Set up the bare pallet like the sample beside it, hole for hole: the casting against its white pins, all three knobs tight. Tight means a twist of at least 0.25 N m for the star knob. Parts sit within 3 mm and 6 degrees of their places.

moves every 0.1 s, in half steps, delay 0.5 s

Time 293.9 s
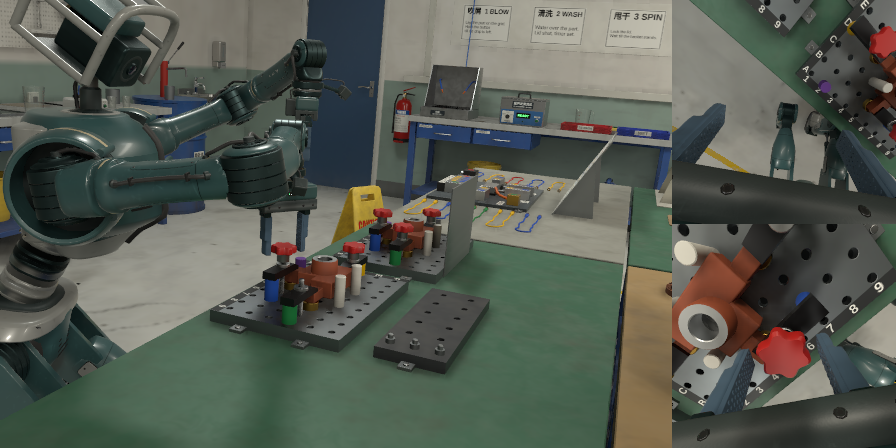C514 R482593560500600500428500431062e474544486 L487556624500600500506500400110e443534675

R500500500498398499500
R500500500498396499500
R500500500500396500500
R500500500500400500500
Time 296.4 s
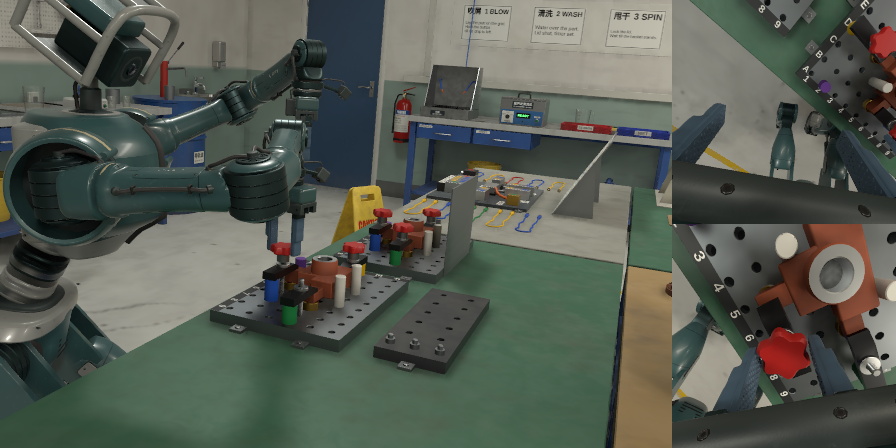C514 R482593560501600500568499427047e475548486 L487556624500600500506500400110e443534675

R498502499503610499500
R498502499503608499500
R498502499503608499500
R498502499503608499500
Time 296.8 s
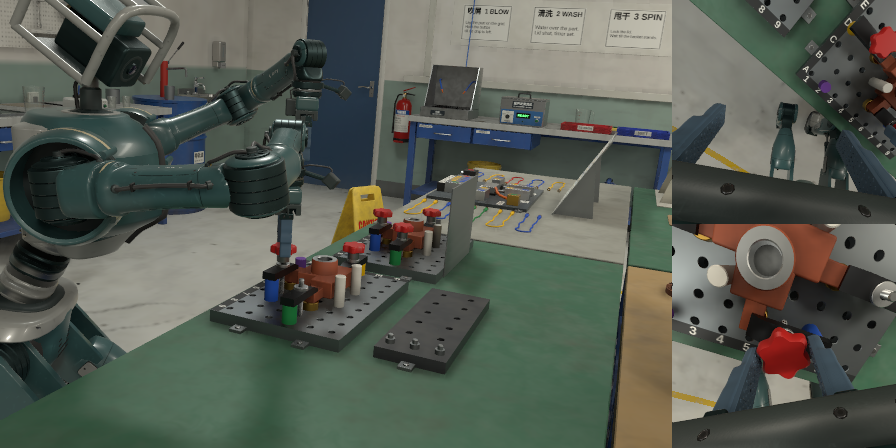C514 R482593560500600499495499400047e475545486 L487556624500600500506500400110e443534675

R500502500503608499500e495484496
R500502500503608499500
R500502500501610498500
R500502500501610498500
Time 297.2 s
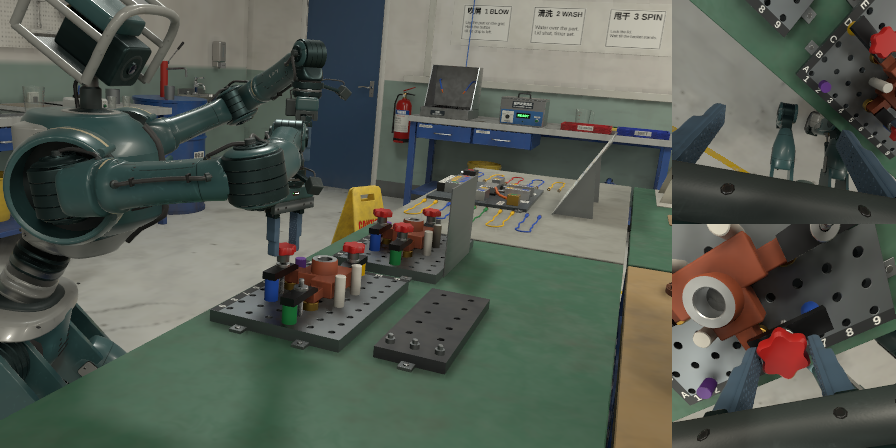C514 R482593560500600499424499435047e474543486 L487556624500600500506500400110e443534675

R500502500501608498500
R500502500501608498500
R500500500501608498500e494478499
R500500500501608498500
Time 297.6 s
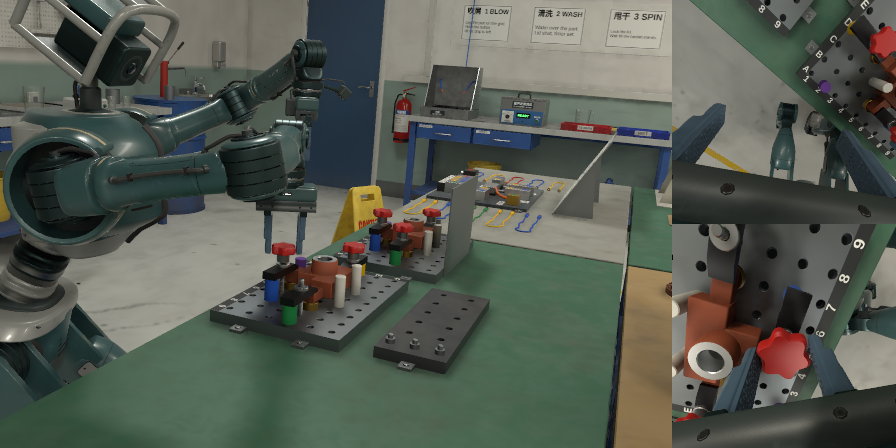C514 R482593560500600500400500510047e473540486 L487556624500600500506500400110e443534675

R500500500501608498500
R500500500501608498500
R500502500500608500500
R500502500500610500500
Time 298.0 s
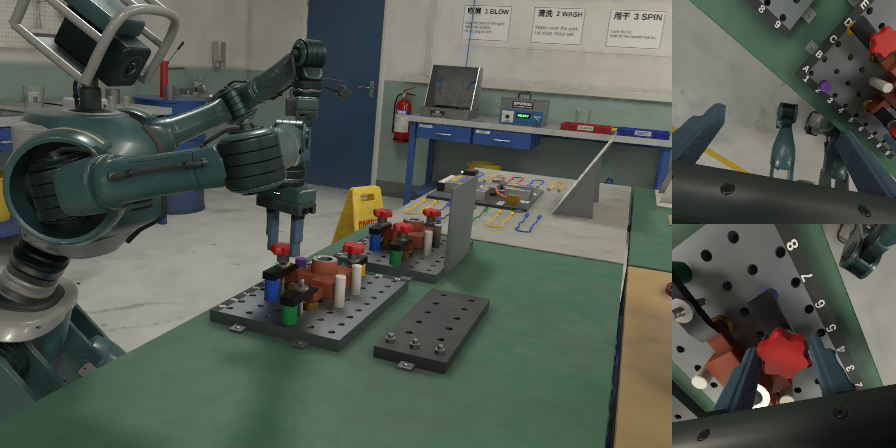C514 R482593560500600501439500579047e473537486 L487556624500600500506500400110e443534675

R500502500500606500500e492476503
R500502500500584500500
R501502498500556500500
R501500498500528500500
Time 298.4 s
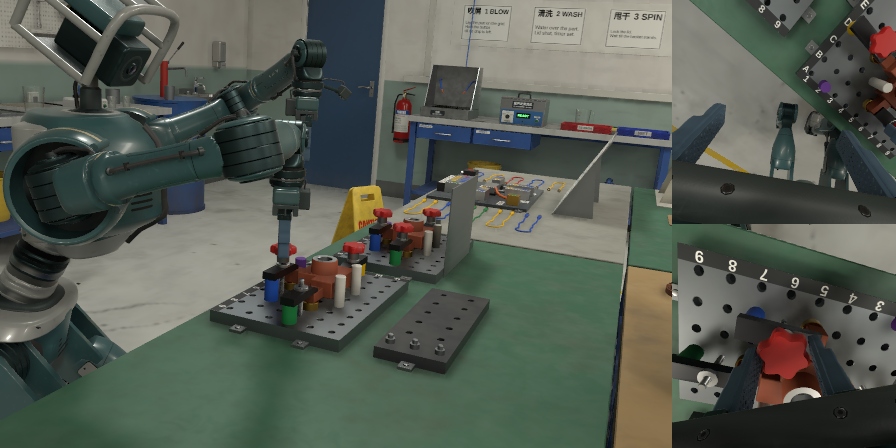C514 R482593560501600500514499599047e472533486 L487556624500600500506500400110e443534675

R501500498500510500500
hold
hold
R500500500500500500515
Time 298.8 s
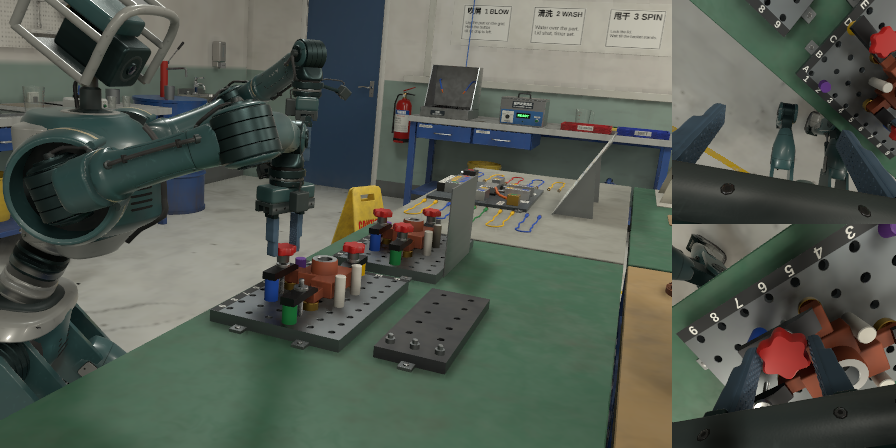C514 R482593561501600500574499568047e470529486 L487556624500600500506500400110e443534675

hold
hold
R500500500
hold
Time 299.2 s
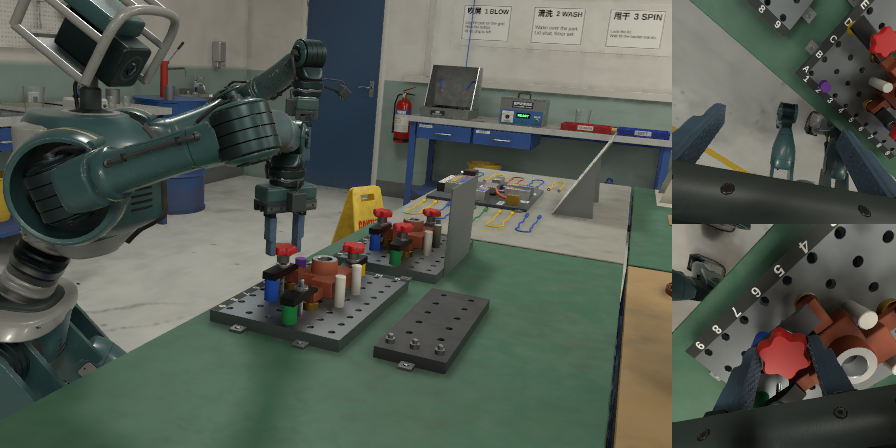C514 R482593561501600500579499561047e470529486 L487556624500600500506500400110e443534675

hold
R500500500500494500500
R500500500500482500500
R500500500500462500500
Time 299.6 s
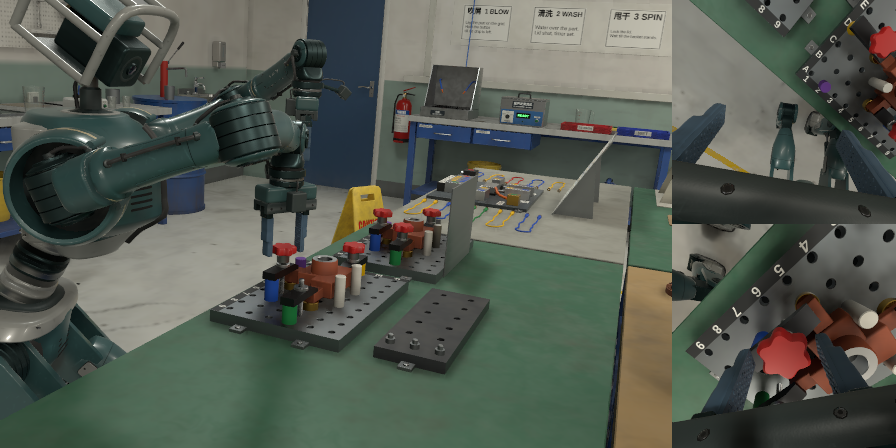C514 R482593560501600500579499561062e470529486 L487556624500600500506500400110e443534675

R500500500500438500500
R500500500500418500500
R500500500500404500500
R500500500500398500500
R500502500501396498500
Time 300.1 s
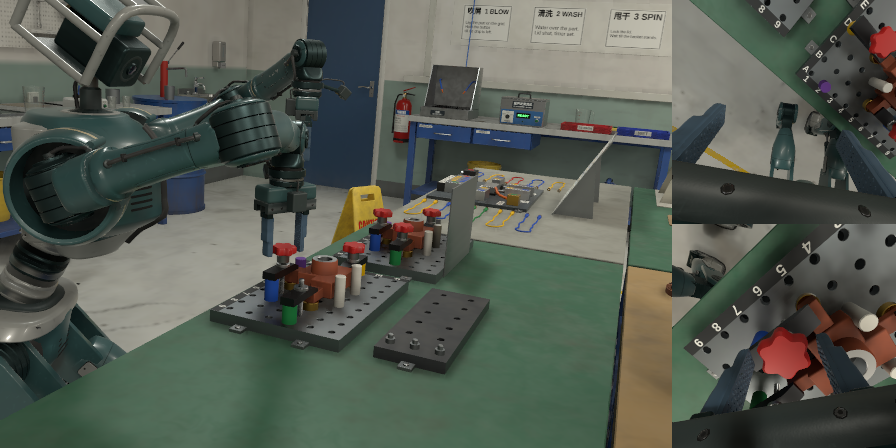C514 R482593560501600500573499569062e471530486 L487556624500600500506500400110e443534675

R502500501501396498500e503512499
R500500500498396499500e504510502
R500498500498396499500e504512502
R500500500500396500500e504514500
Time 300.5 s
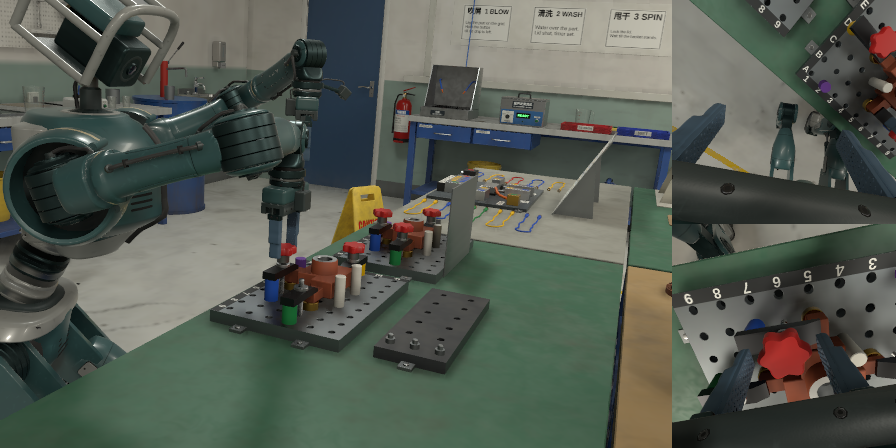C514 R482593560500600500518500598062e472534486 L487556624500600500506500400110e443534675

R500502500500398500500
R500500500500398500500
R500500500500396500500
R500500500500396500500
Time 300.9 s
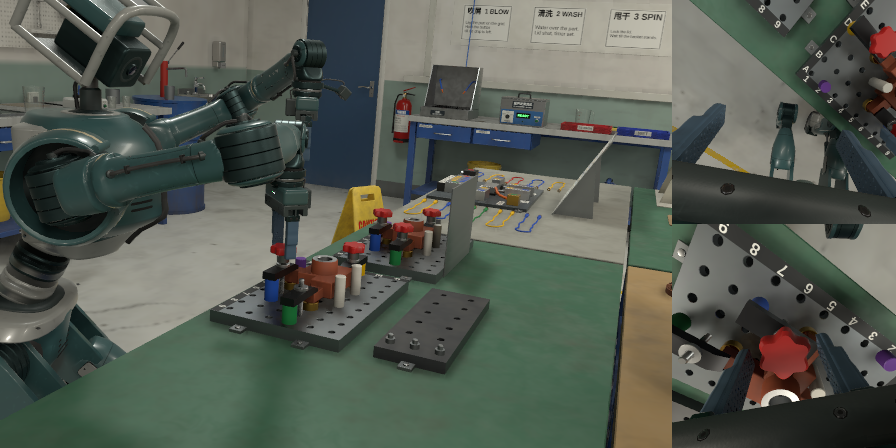C514 R482593560501600501444500583062e473537486 L487556624500600500506500400110e443534675

R500502500498396499500
R500500500498396499500
R500500500500396500500
R500500500500398500500e501508498
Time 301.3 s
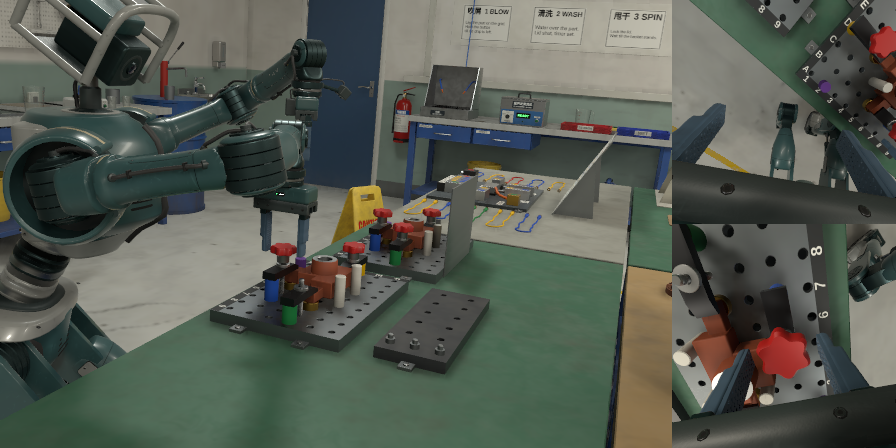C514 R482593560500600501402500520062e474540485 L487556624500600500506500400110e443534675

R501500498500398500500e500504500
R500500500500396500500
R500500500500396500500
R500500500498396499500
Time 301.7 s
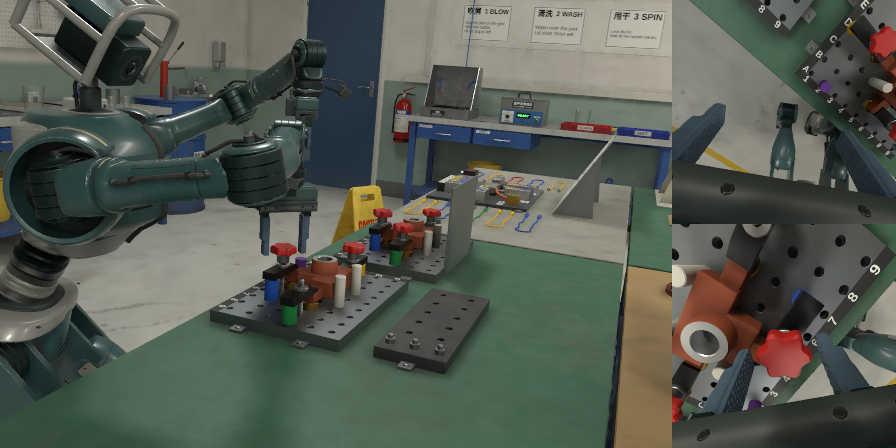C514 R482593560500600500416500446062e474544486 L487556624500600500506500400110e443534675

R498500499498396499500
R498500499500396500500
R500502500500396500500
R502502501498398499500
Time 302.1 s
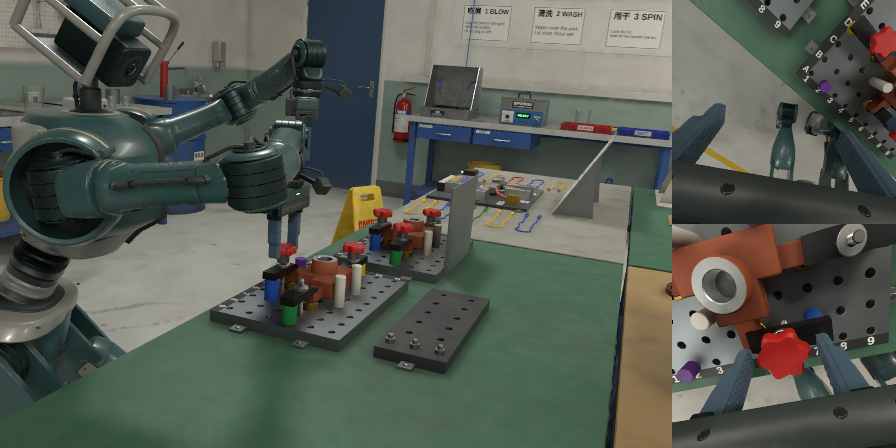C514 R482593560500600500477500403062e474546485 L487556624500600500506500400110e443534675

R502500501498410499500e501502503
R499500502500432500500e500498500
R500500500500458500500
R500500500500482500500
